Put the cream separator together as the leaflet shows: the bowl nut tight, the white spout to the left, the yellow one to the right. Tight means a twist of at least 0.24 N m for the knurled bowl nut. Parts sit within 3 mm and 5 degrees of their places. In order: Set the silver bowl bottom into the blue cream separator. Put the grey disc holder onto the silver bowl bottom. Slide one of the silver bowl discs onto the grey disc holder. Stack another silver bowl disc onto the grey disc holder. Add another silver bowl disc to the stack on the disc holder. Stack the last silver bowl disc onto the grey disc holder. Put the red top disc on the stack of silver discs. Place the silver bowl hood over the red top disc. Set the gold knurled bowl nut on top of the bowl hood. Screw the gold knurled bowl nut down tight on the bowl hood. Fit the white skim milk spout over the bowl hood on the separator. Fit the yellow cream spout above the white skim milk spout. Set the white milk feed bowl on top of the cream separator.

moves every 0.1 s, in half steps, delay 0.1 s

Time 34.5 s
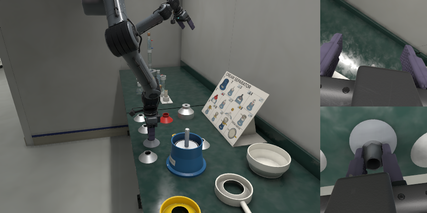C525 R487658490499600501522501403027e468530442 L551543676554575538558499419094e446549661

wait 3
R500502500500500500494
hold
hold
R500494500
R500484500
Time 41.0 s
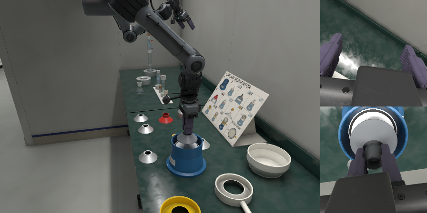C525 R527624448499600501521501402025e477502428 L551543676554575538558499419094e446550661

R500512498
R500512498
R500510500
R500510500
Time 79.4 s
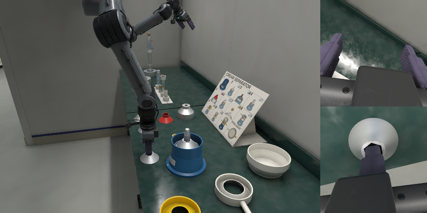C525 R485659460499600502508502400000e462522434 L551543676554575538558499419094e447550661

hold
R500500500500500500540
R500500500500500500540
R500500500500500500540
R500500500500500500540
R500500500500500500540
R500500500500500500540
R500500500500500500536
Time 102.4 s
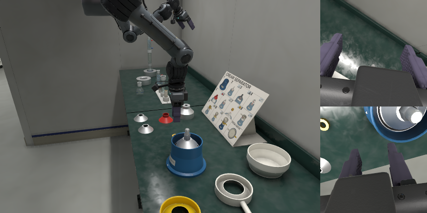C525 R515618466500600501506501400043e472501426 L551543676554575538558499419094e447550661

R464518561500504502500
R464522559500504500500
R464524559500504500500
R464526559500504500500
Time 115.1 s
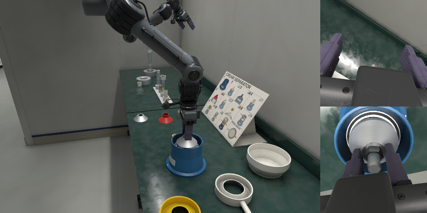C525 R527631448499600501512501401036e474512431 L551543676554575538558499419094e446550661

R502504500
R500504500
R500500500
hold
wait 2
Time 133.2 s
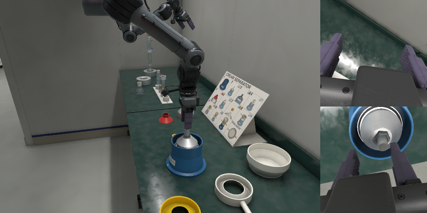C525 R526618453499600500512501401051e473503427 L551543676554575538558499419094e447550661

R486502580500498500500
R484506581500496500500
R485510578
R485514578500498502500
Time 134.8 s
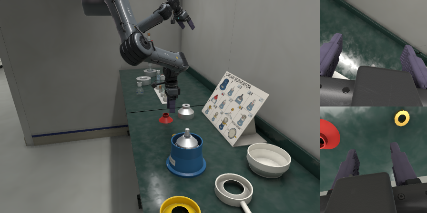C525 R513634522499600501518501402051e478542458 L551543676554575538558499419094e447550661

R486522574
R488522575e510524555
R486524576
R486526576500498498500
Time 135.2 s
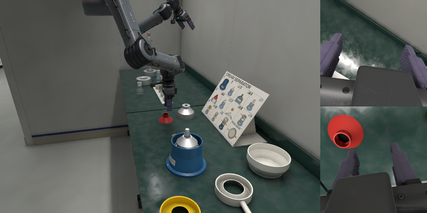C525 R510640539499600501519501402051e479549471 L551543676554575538558499419094e447550661

R484534566
R491540552500498500500
R496546532
R498550517
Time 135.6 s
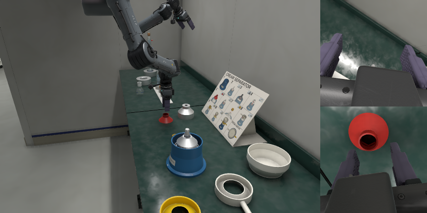C525 R508648553499600500521500402051e480553483 L551543676554575538558499419094e446550661

R500548506
R500540502
R500528500
R498518500
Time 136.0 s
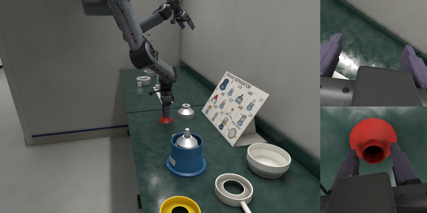C525 R507658554499600500521501402051e481554489 L551543676554575538558499419094e446550661

hold
hold
hold
hold
R500500500500500500496
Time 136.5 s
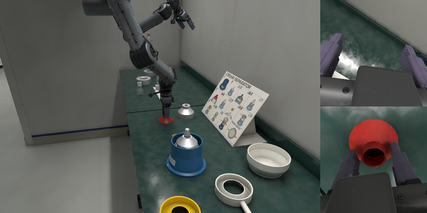C525 R507659554499600500521501402051e481554489 L551543676554575538558499419094e446550661

hold
hold
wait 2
R500500500500500500496
hold
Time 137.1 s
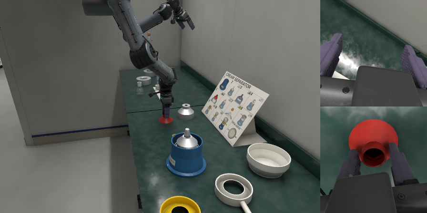C525 R507659554499600500521501402043e481554489 L551543676554575538558499419094e446550661

R500500500500500500496
hold
R500500500500500500496
hold
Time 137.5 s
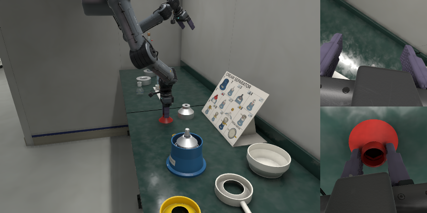C525 R507659554499600500521501402037e481554489 L551543676554575538558499419094e446550661

R500500500500500500496
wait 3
R500500500500500500506
hold
hold
R500492500
R502480501
R500466500e504496484
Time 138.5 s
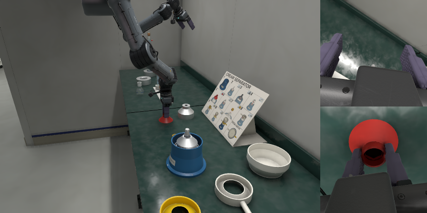C525 R507659554499600501521501402036e481554489 L551543676554575538558499419094e446550661

R498456499
R501448487500498500500
R504446474
R508454452500496500500
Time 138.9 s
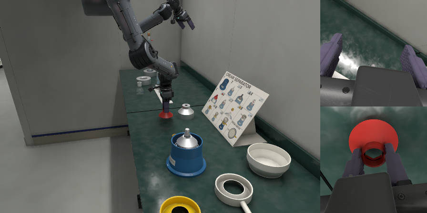C525 R507649553499600501521501402036e481553484 L551543676554575538558499419094e447550661

R513464437500494500500
R513470429498492500500
R513470429499492502500
R513470429500492502500e506468443
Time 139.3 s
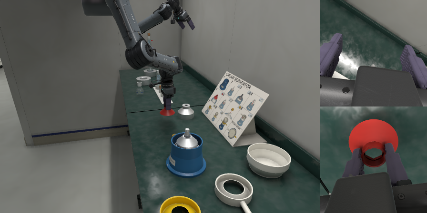C525 R510640541500600501526501403036e480550473 L551543676554575538558499419094e447550661

R515470428500492500500
R516468428500492500500
R515468428500492500500
R515468430500494500500
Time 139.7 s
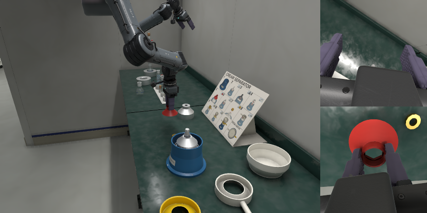C525 R513632523499600501532501405036e480540457 L551543676554575538558499419094e446550661

R514470432500494500500
R513470431500492500500
R513470429500492500500
R513470429500492500500
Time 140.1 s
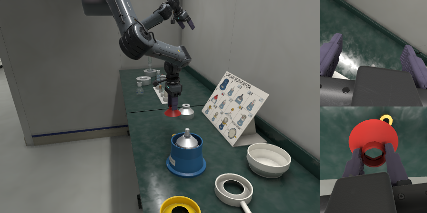C525 R516625507500600501538501407036e478530445 L551543676554575538558499419094e446550661

R515468430500492500500
R515468430499492502500
R515470430500494502500
R513470431500494500500
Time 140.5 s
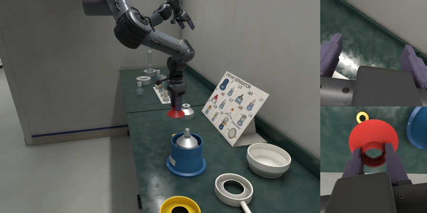C525 R519619493499600501542501409036e478521438 L551543676554575538558499419094e446550661

R513470429500492500500
R513474429500492500500
R515480428500492500500
R515486424500492500500
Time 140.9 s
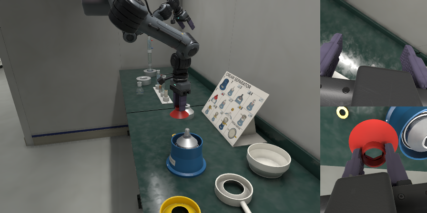C525 R522612477499600501547501412036e476508430 L551543676554575538558499419094e447550661

R517492421500492500500
R515494422500492500500
R514498426500492500500
R514506432500492498500
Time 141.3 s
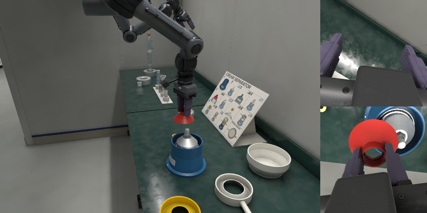C525 R525610460498600501553501415036e475498426 L551543676554575538558499419094e447550661

R510518444500494498500
R504534468
R502544491
R500544502
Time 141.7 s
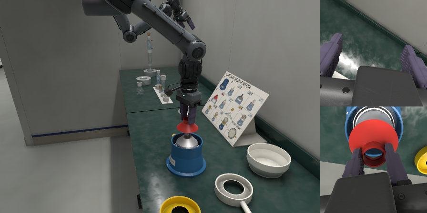C525 R527614448499600501557501418036e474497426 L551543676554575538558499419094e446550661

R500538502
R500528500
R500518500
R500508500
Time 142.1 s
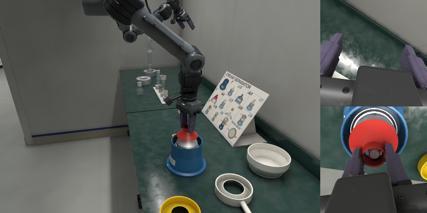C525 R527623449499600501557501418036e474504428 L551543676554575538558499419094e446550661

hold
hold
hold
R500500498
R500502498
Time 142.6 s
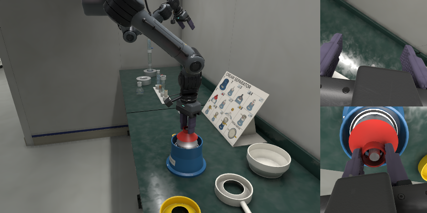C525 R527624449499600501557501418036e474505428 L551543676554575538558499419094e446550661

R500504498
R500506500
hold
R500504498
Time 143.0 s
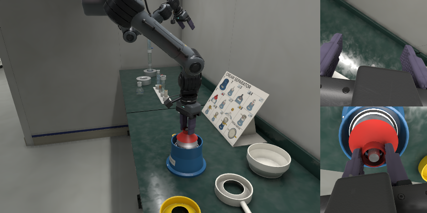C525 R527625448499600501557501418036e474506429 L551543676554575538558499419094e446550661

R500504498
R500504500
R500504500
R500504498
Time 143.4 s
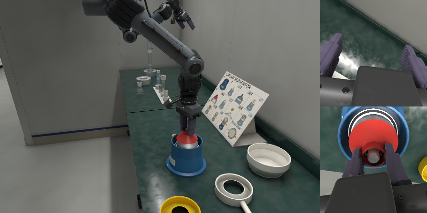C525 R527626448499600501557501418036e474506429 L551543676554575538558499419094e446550661

R500504498
R500506500
R500506500
R500508500
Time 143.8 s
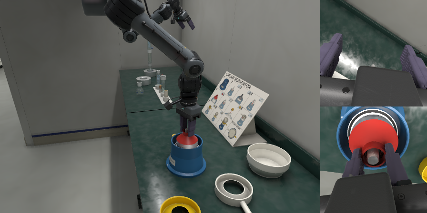C525 R527627448499600501557501418036e474507429 L551543676554575538558499419094e446550661

R500506500
R500504500
hold
R502502500
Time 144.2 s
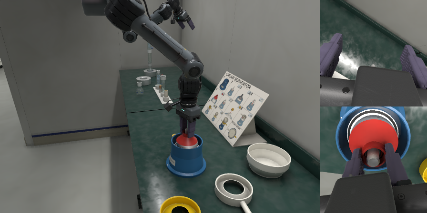C525 R527628448499600501557501418036e474508430 L551543676554575538558499419094e446550661

hold
hold
R500500500
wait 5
R500500500500500500515
hold
hold
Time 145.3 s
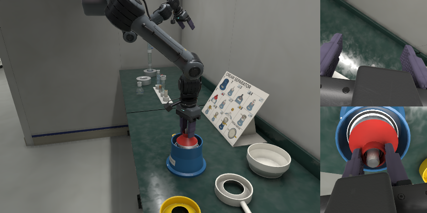C525 R527628448499600501557501418036e474508430 L551543676554575538558499419094e446550661

hold
hold
hold
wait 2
R500490500
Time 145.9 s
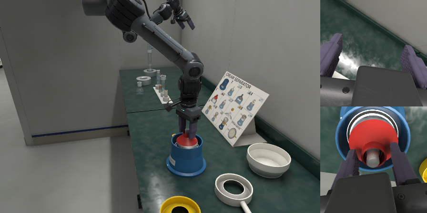C525 R527628448499600501557501418051e474508430 L551543676554575538558499419094e446550661

R500480500500500500504
R500466502
R501458510
R503464528500504502500
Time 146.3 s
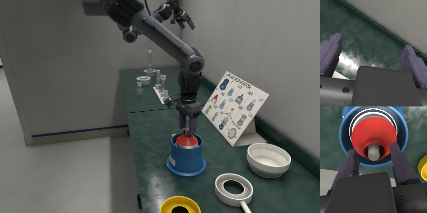C525 R527621449500600500556501417053e474503428 L551543676554575538558499419094e446550661

R506476554500508502500
R507490575500512500500
R507500583500514500500
R505504583500514500500
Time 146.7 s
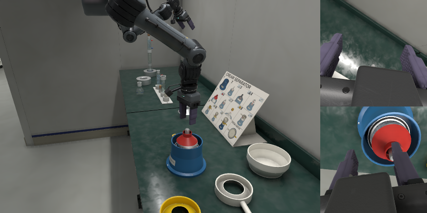C525 R529618461499600501550501414055e475506429 L551543676554575538558499419094e446550661

R507504583500514500500
R509508582500510500505
R509512584500508500503
R509514584500508500500
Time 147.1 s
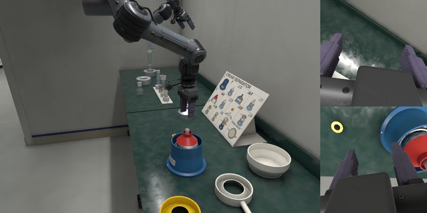C525 R530619480499600501542501409055e478517435 L551543676554575538558499419094e446550661

R509516584500506500503
R509518582500506500500
R509518582500506500500
R507516583500506500500
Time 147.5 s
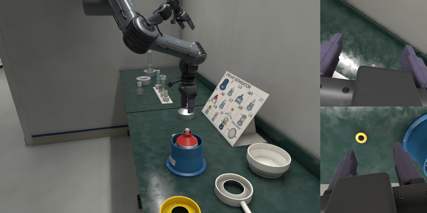C525 R532623499499600501537501407058e483528446 L551543676554575538558499419094e446550661

R507516583500506500503
R509516582500506500500
R509516582500506500500
R511516584500506500500
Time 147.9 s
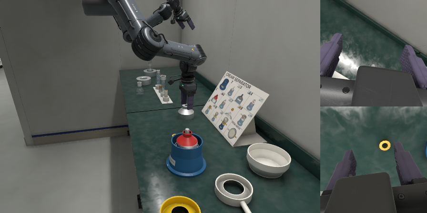C525 R534627517499600501533501406062e488537460 L551543676554575538558499419094e446550661

R510516586500506500500
R510516586500506500500
R509516584500506500505
R506516581500506500500
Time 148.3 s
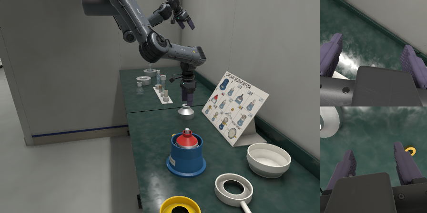C525 R537631536499600501529501404062e493543476 L551543676554575538558499419094e446550661

R506516581500506500500
R507516583500506500500
R507514585500506498505
R509522576500506498497
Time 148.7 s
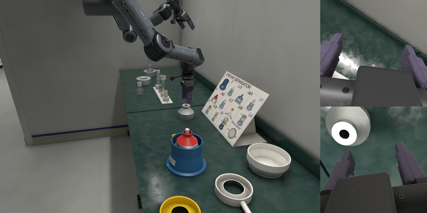C525 R538634555499600501524501403067e497546492 L551543676554575538558499419094e446550661

R507534560500504500500
R506544538502502500500
R501552518
R499550504
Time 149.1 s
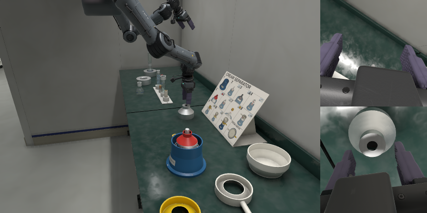C525 R540643566499600501521501402064e499546506 L551543676554575538558499419094e446550661

R500540500
R502528500
R501518498
R500510500
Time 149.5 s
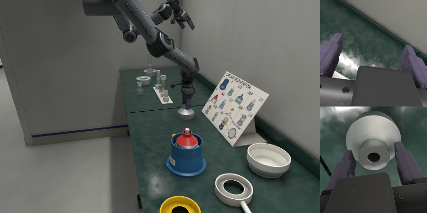C525 R540651566499600501521501402064e499546511 L551543676554575538558499419094e446550661

hold
R500500500
hold
hold
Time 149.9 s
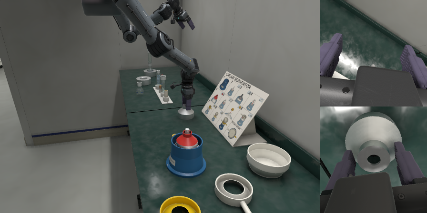C525 R540651566499600501521501402064e499546511 L551543676554575538558499419094e446550661

R498498500
R498498500500500500460
R500500500500500500460e507496502
R500500500500500500460
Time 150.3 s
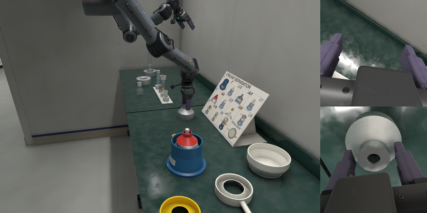C525 R539651566499600501521501402064e498546511 L551543676554575538558499419094e446550661

hold
R498500499500500500460
R500500498500500500460
R500500500500500500490
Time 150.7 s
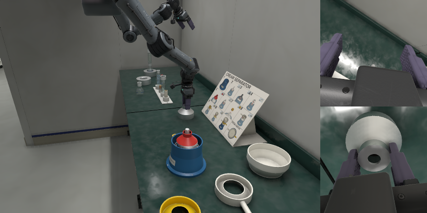C525 R539651566499600501521501402048e499545511 L551543676554575538558499419094e447550661

R500500500500500500490
R500500500500500500490
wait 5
R500492500
R500480498
R499470490
